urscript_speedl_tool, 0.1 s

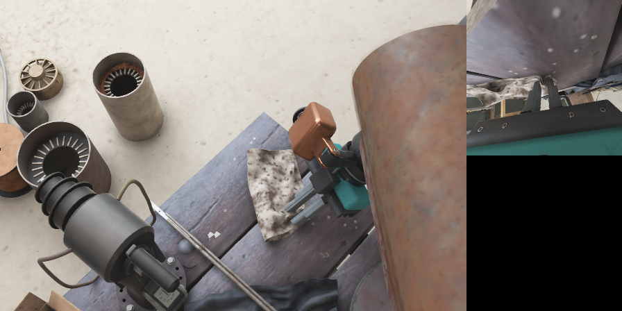R 24 937 343, -67 68 -29, 40 0 -92, 14. Camera 1555, -8 90 43, 100 9 0

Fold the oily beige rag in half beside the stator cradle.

speedl(in_tool([0.000, 0.010, -0.002, 0.00, 0.00, 0.00]), a=5)
rq_move(202)
